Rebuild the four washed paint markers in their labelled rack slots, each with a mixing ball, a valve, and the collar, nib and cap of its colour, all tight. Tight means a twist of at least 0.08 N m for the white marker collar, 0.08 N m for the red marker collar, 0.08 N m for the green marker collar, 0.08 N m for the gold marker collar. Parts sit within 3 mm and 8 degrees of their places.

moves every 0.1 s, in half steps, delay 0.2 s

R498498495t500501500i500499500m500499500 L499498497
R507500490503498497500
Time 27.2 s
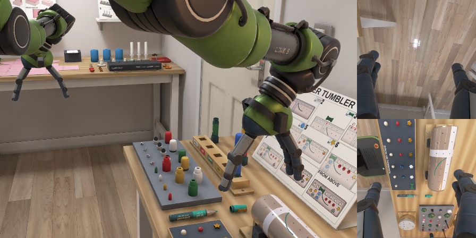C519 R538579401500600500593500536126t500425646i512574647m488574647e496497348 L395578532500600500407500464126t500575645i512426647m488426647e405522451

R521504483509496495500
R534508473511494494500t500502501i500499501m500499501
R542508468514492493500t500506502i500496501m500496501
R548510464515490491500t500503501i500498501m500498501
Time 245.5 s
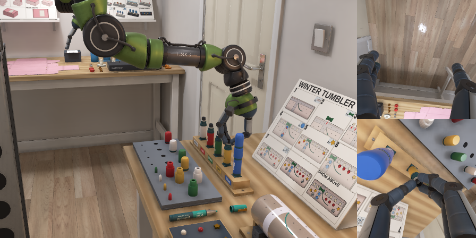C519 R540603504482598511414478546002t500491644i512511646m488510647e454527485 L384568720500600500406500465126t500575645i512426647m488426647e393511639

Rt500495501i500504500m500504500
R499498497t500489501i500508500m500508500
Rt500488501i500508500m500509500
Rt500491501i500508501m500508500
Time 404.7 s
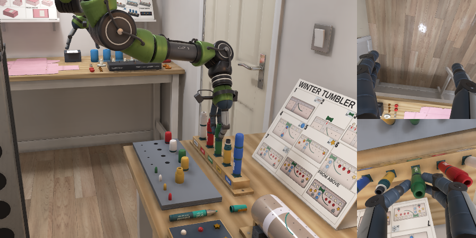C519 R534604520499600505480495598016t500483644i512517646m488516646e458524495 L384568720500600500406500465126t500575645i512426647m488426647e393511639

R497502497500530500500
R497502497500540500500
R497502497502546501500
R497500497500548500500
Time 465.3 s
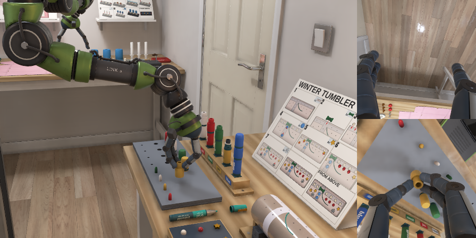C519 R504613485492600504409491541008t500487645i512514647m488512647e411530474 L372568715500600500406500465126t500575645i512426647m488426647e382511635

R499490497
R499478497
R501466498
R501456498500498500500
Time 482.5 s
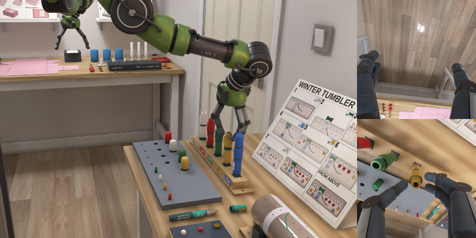C519 R539598504500600499580500440029t500476645i512523646m488522646e471512482 L372568715500600500406500465126t500575645i512426647m488426647e382511635

R498498499500410500500
R498496499499410502500
R496496498499410502500
R496496498500410500500
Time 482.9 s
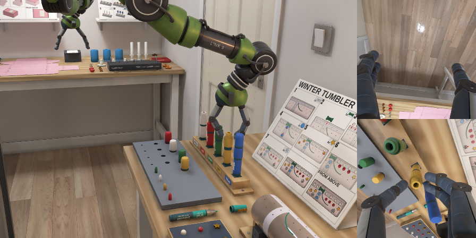C519 R539598504500600500599500490030t500476645i512523646m488522646e479505486 L372568715500600500406500465126t500575645i512426647m488426647e382511635

R495498496500412500500
R497496497500412500500
R495498496498410499500
R496498498498410499500
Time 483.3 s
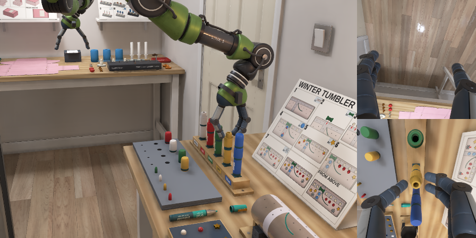C519 R539598504500600500591500542030t500476645i512523646m488522646e480503491 L372568715500600500406500465126t500575645i512426647m488426647e382511635

R496500498498410499500
R498498499500410500500
R497498497500410500500
R497498497500410500500
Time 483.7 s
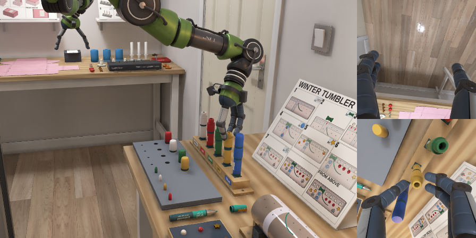C519 R539598504500600500556500583030t500476645i512523646m488523646e474508493 L372568715500600500406500465126t500575645i512426647m488426647e382511635

R497500497500412500500
R496500498500412500500
R496500498501410498500
R497498497499410497500
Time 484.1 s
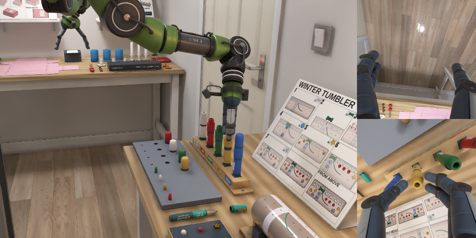C519 R539598504500600500505500600030t500476645i512523646m488522646e464515492 L372568715500600500406500465126t500575645i512426647m488426647e382511635

R499498497499410497500
R499498497501410498500
R499500497500410500500
R497500497501412498500
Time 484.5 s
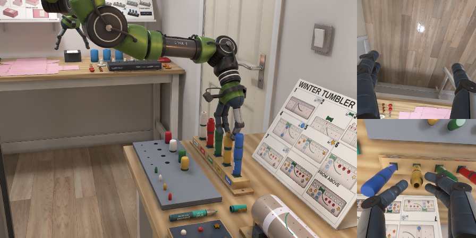C519 R539597504500600500453500588030t500476645i512523646m488523646e453522489 L372568715500600500406500465126t500575645i512426647m488426647e382511635

R499500497501412498500
R497500497501410498500
R499498497501410498500
R498500495501414498500
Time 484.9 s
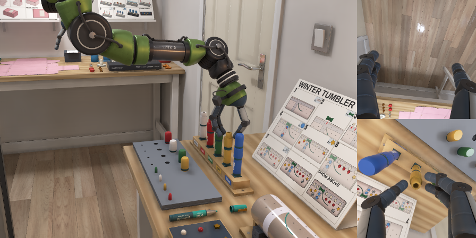C519 R539598505500600500414500552030t500476645i512523646m488523646e445525485 L372568715500600500406500465126t500575645i512426647m488426647e382511635

R500498496501426498500
R500500496501442498500t500503500i500497500m500497500
R503500497501464498500i500498500m500498500
R503500497i500497500m500498500
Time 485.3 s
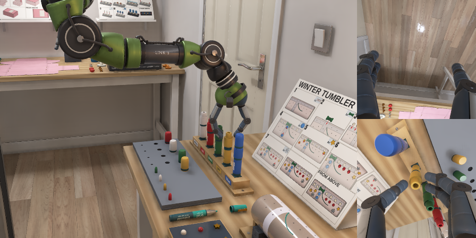C519 R539598504500600500400500505029t500476645i512523646m488522646e439527482 L372568715500600500406500465126t500575645i512426647m488426647e382511635

Rt500503499i500498499m500498499
Rt500508497i500494498m500494498
Rt500501500i500499500m500499500
Rt500504499i500497500m500497500
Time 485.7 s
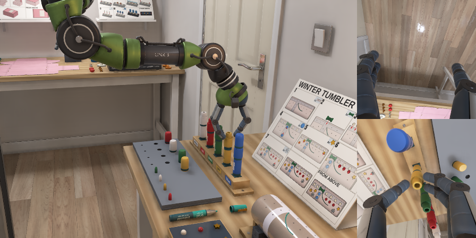C519 R539598504501600500400501494023t500479645i512520646m488520646e439527481 L372568715500600500406500465126t500575645i512426647m488426647e382511635

Rt500496502i500503501m500503501
Rt500501501i500498501m500498501
R501500498t500502502i500497501m500497501
Rt500503501
R503498499t500504500i500495500m500495500
Rt500505500i500495500m500495500
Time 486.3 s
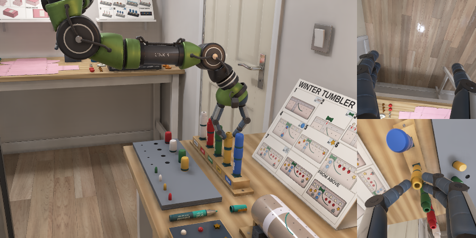C519 R539598504501600500400501494018t500482645i512517647m488517646e439527481 L372568715500600500406500465126t500575645i512426647m488426647e382511635

Rt500502500i500499500m500499500
Rt500507497i500496498m500495498
Rt500512494i500491496m500490496
Rt500516492i500488494m500487494
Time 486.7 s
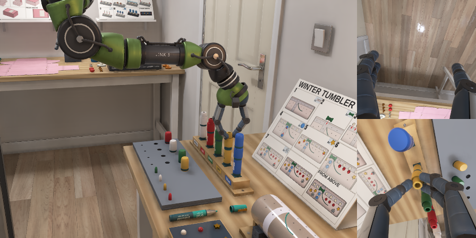C519 R540598505501600500400501494011t500485646i512513647m488514647e439527481 L372568715500600500406500465126t500575645i512426647m488426647e382511635

R499498497500500500500t500514493i500488495
Rt500514494i500487495m500485494
hold
hold
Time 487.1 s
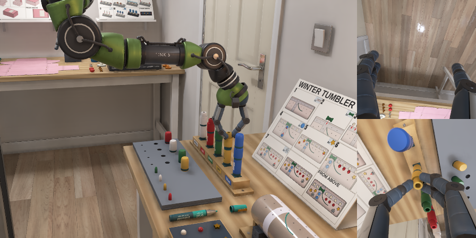C519 R539598504500600500400500494009t500488645i512514646m488515647e440527481 L372568715500600500406500465126t500575645i512426647m488426647e382511635

hold
hold
hold
hold
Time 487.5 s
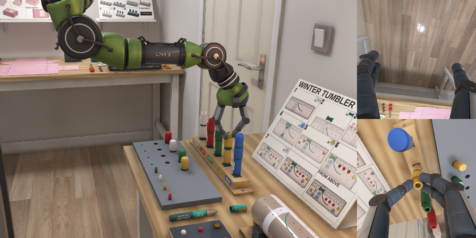C519 R539598504500600500400500494009t500488645i512513647m488515647e440527481 L372568715500600500406500465126t500575645i512426647m488426647e382511635

hold
hold
R499500497500508500500
R499498497500516500500
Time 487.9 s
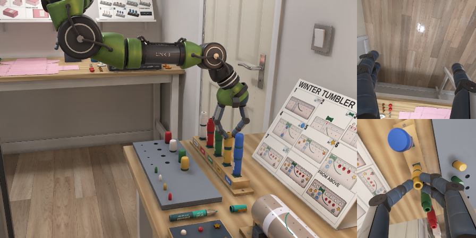C519 R539598504500600500400500494009t500487645i512513647m488515647e440527481 L372568715500600500406500465126t500575645i512426647m488426647e382511635

R498498495501530498500
R498498495501538498500
R498498495501544498500
R498498495500546500500
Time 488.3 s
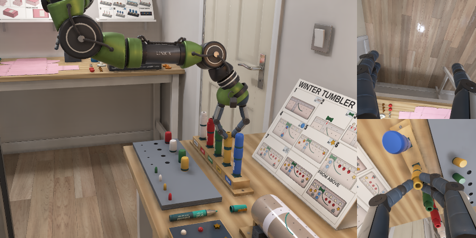C519 R539598504500600500400500505009t500488645i512513647m488515647e440527481 L372568715500600500406500465126t500575645i512426647m488426647e382511635

R498500495498548499500
R500500496498548499500
R500500496499546497500
R500500496499546497500
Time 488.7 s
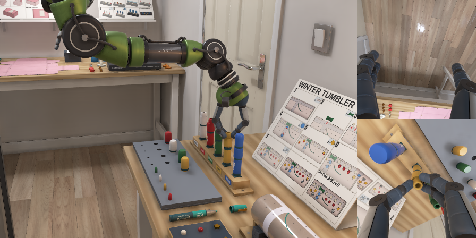C519 R539598504500600500405499532009t500488645i512513647m488515647e441527483 L372568715500600500406500465126t500575645i512426647m488426647e382511635

R500498496500546500500
R497498497500548500500
R497500497500548500500
R497500497498546499500
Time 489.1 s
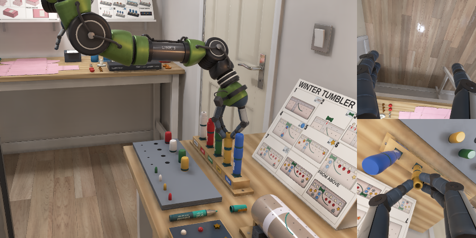C519 R539598504500600501418500557009t500488645i512513647m488515647e444526485 L372568715500600500406500465126t500575645i512426647m488426647e382511635

R497500497498546499500
R497498497498546499500
R499498497498546499500
R499498497500546500500
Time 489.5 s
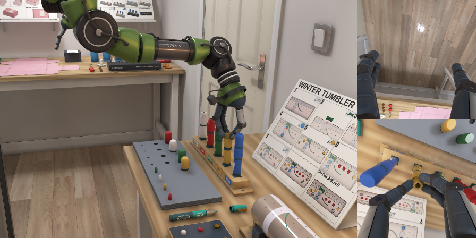C519 R539598504500600501437500578009t500488645i512513647m488515647e448524487 L372568715500600500406500465126t500575645i512426647m488426647e382511635

R499500497500548500500
R497500497500548500500
R497500497498548499500
R497500497497546501500
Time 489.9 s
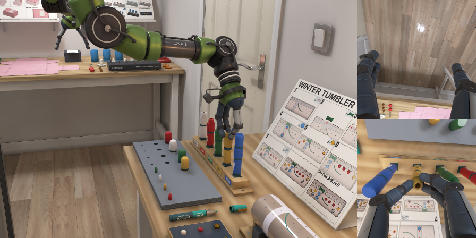C519 R539598504500600501462500592009t500488645i512513647m488515647e453522489 L372568715500600500406500465126t500575645i512426647m488426647e382511635

R499500497497546501500t500513495i500487494m500484493
R499500497499546502500
R497500497500546500500
R497500497500546500500
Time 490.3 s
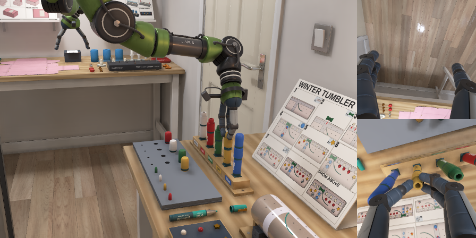C519 R539598504500600500489500599009t500487645i512513646m488514647e458519491 L372568715500600500406500465126t500575645i512426647m488426647e382511635

R497500497498546499500
R497500497499548502500
R497500497499548502500t500515493i500488495m500487495
R499500497500546500500
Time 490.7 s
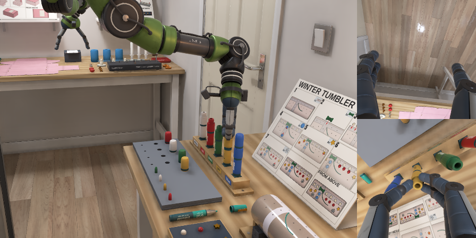C519 R539598504501600500517500599009t500487645i512513646m488514647e463516492 L372568715500600500406500465126t500575645i512426647m488426647e382511635

R499500497500546500500
R499500497500546500500
R497500497499548502500
R496500498499546502500
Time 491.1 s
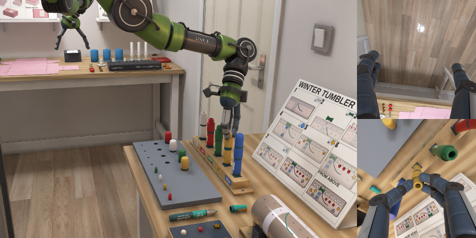C519 R539598504501600500544499590009t500488645i512513646m488514647e468512493 L372568715500600500406500465126t500575645i512426647m488426647e382511635

R496500498499546502500
R496500498499546502500
R497500497499548502500
R497500497500548500500
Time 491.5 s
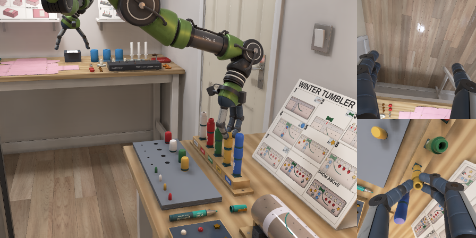C519 R539598504500600500567500574009t500488645i512513646m488515647e474509493 L372568715500600500406500465126t500575645i512426647m488426647e382511635

R497500497500546500500
R497500497499546502500
R497500497499546502500
R497500497499546502500
